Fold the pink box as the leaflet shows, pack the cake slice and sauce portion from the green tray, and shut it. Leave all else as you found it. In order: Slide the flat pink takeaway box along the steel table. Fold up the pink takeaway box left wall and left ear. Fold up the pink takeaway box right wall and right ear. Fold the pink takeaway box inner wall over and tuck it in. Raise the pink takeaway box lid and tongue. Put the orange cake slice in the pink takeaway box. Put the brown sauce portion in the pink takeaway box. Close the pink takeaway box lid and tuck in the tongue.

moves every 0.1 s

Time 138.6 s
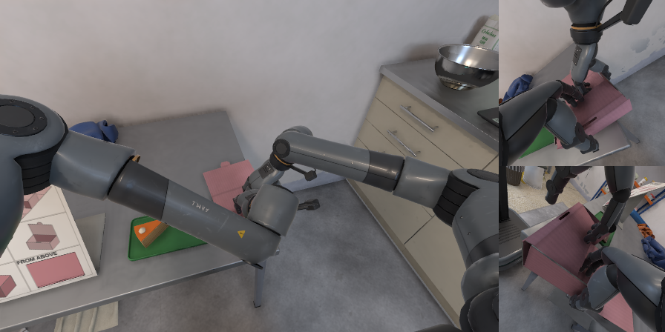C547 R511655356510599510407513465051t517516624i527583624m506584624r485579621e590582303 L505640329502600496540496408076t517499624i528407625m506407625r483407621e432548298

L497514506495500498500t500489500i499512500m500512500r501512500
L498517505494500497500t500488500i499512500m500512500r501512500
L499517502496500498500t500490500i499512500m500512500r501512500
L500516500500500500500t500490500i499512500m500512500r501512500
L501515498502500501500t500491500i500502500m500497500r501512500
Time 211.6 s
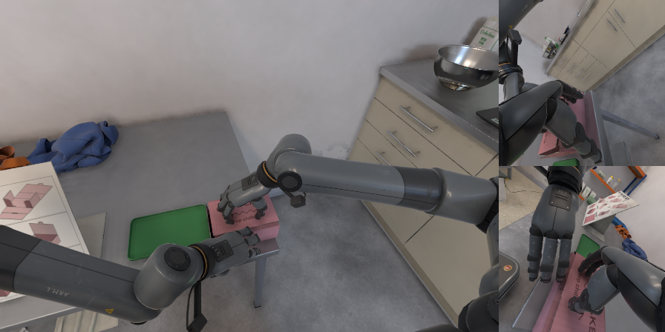C547 R496637329501600500400500490053t517512623i527581625m506583624r484583621e600579298 L491645305498596529415514450096t517513622i529396624m506393625r482393621e392556279

Rt500503500
Lr500505502
Rt500502500i500505500
Ri501506500
Lr500505503
Rt500501501
Ri501507500
L496509506
R501513501 L498502500e506489507
R501511501t499500500e501501498 L500496493e506486506
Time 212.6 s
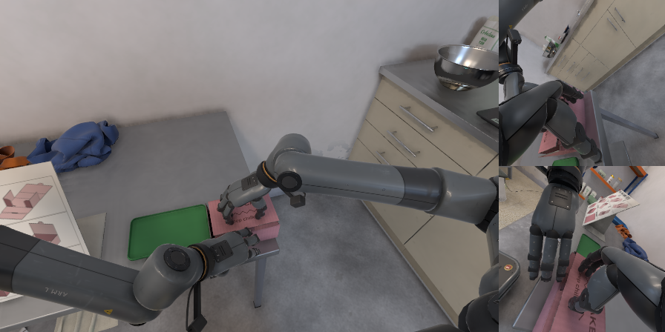C547 R496636329501600500400501490054t517512624i527582624m506583624r484583621e600579298 L491644304498596528415513449096t517513622i529396624m506393625r482392622e392555279

R502510501i501507501 L501496490r501506501e504490504
R501507501t499499500 L501501492r500499499e503499503
Rt498498500 L500510496r500496498e504507503
L500513502e502508502
Rt498497500i500503500 L499510507e501505501
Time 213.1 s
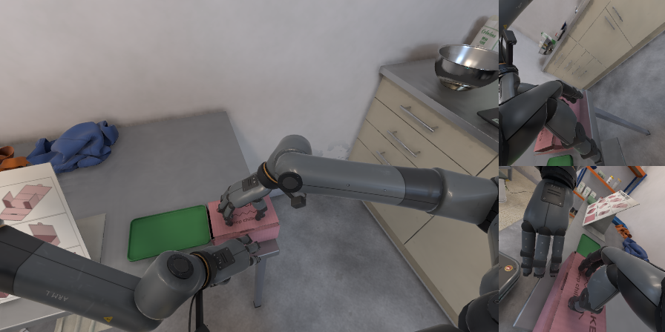C547 R496637328501600499400501490055t518513624i527585625m506583624r484583621e600579296 L491647300495597525415509448096t517513622i529396624m506393625r482394622e393556279

L498504509
Rt498497500i500502499 L498500509r500499500
Rt498496500 L498500509
L498501508
R502509501t498496500i500501500 L498501507
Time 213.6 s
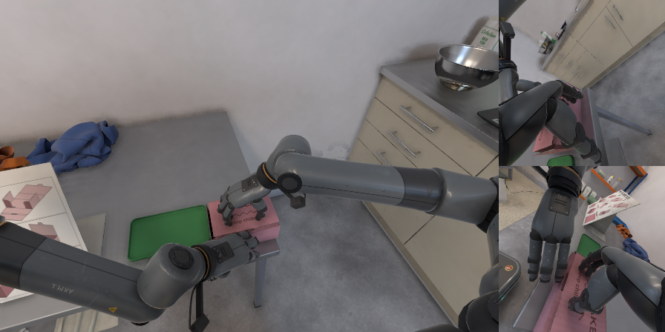C547 R496637328501600499400501490056t517512624i527586624m506583624r484583621e600579297 L491647303496597525415510448096t517513622i529396624m506393625r482394622e394556279

R502511501i500499500 L498501507r500499499
R502513501 L498502507
R502514501
Rt498496500i500498501 L496501503500499500500r500497499
L490500492500501499500
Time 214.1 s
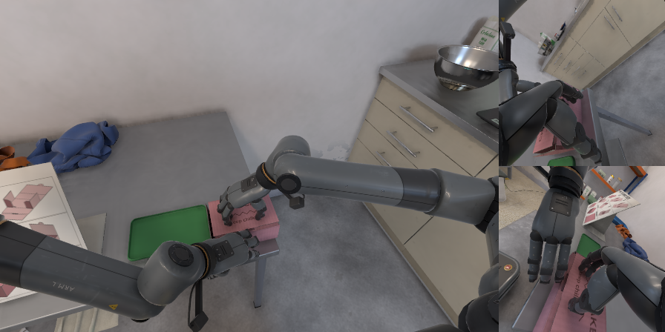C547 R496638328501600500400501490057t517510624i527585624m506583624r484583621e600579297 L491647304496597525414510449096t517513622i529396624m506393625r482394621e393555279

R503514501i500498501 L481499482500504497500r500497499e478498476
L467499484499508496500r500499500
Ri500498500 L456500493499511495500r500501500
Ri500497500 L450502500499512494500r500501501
L450504503498513495500
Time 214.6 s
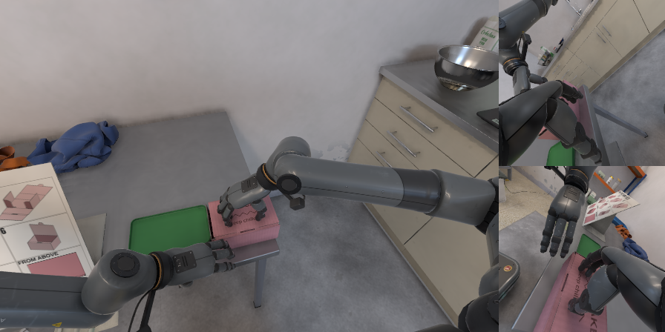C547 R496638328501600499400500490057t517510624i527584625m506583624r484583621e600579297 L473646298508597525409517463096t517513622i529396624m506393625r482392621e377553256

Rt498498500 L455504512495512496500
Rm500501501 L464504524492511496500
Rt499499500 L476503539489509496500
L488503544487507497500
Rt499500500 L500501533491504499500
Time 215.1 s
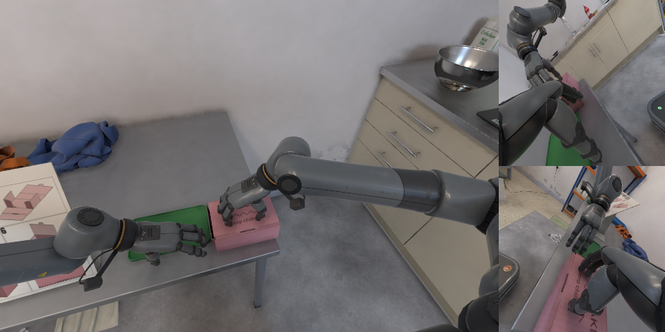C547 R496638328500600499400500490057t516509624i527583625m506582624r484583621e600579297 L457648310518598508404519478096t517513622i529396624m506393625r482393621e376555252

Ri500497500 L509501517
L513501507
Rt499500500m500501501 L513501505
L508501504
Rt499501500m500502501 Lm500495498
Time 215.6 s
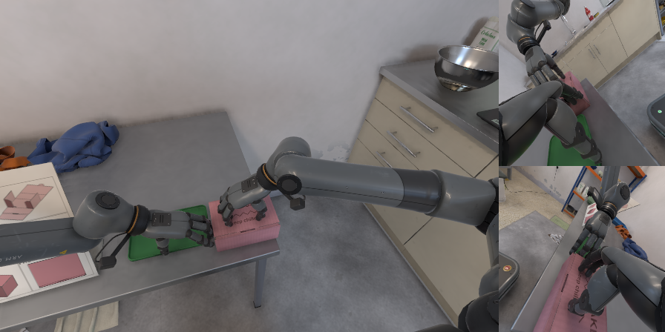C547 R496638328500600499400500490057t516509623i527583625m506582624r484583621e600579297 L462648315519598505404519479096t517513622i529396624m506398626r482393621e379556259

Lm500494498
Rt499502500 Lm500492498
Lm500491498r500500499
Lm500490498
Rt499503501i500497500m500503501 Lm500490498
Lm500489498
Rt500503500 Lm500489497
Rt500503500 Lm500489497
Ri500496500 Lm500489497
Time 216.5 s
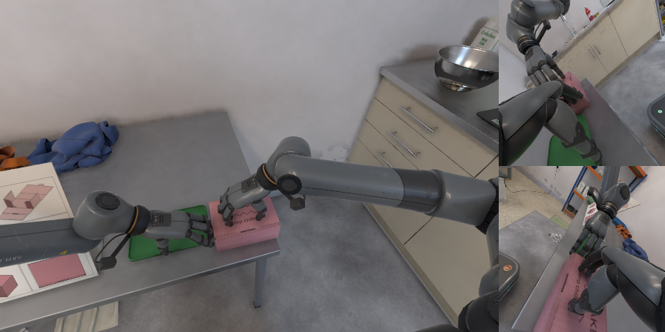C547 R496638328501600500400501490057t517509624i527583625m506582624r484583621e600579297 L462648315519598505404519479096t517513622i529396624m506396625r482393621e379556258

R505503502t500497500i500503500m500510501r499506500 L499496501m500488497
R508483503t500490500i501510500m500517500r499511500 L489486496
R514466505t500483500i501516500m500526499r499514500 L483473492m500492497
R524460507t500482498i501515500m500518499r499516500 L486462489m500504501
R534464509t501487498i501514499m500509500r499510500 L492456488m500508502
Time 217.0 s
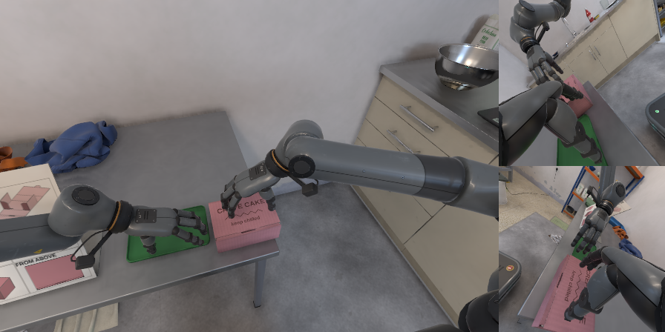C547 R502627329501600499400501490092t516494624i528598625m506606624r483599622e605571294 L456637311518598505404519479096t517513622i529396624m506385622r482393621e375548250

R538468512m500501500r499508499 L496455489m500508502
R540470513 L498464492
R540470513m500499500 L499482496
R532474510r500501500
R516486505
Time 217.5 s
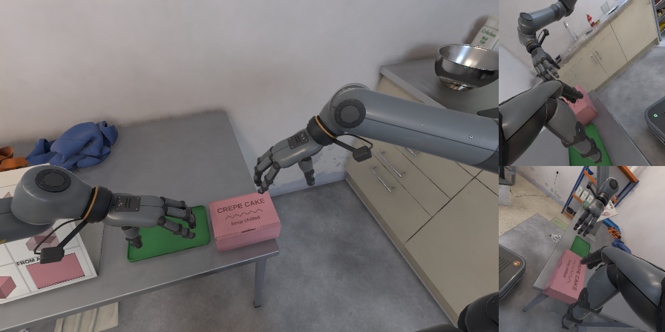C547 R522611335501600499400501490096t517487622i529605624m506607624r482607621e613557285 L455623307518598505404519479096t517513622i529396624m506393624r482393621e374540242

hold
L500501501
hold
hold
hold
hold
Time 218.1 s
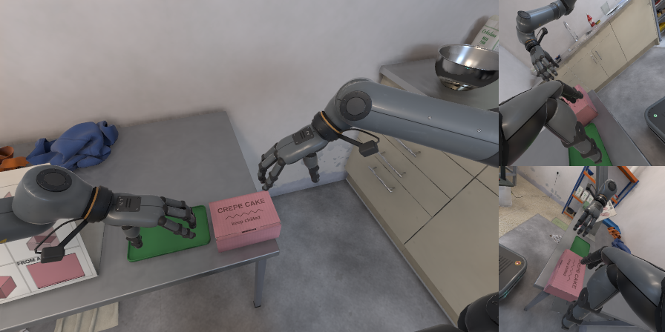C547 R523610336501600499400501490096t517487622i529605624m506607624r482607621e614556285 L455623308518598505404519479096t517513622i529396624m506393624r482393621e374540243

hold
R501501501
hold
hold
hold
hold
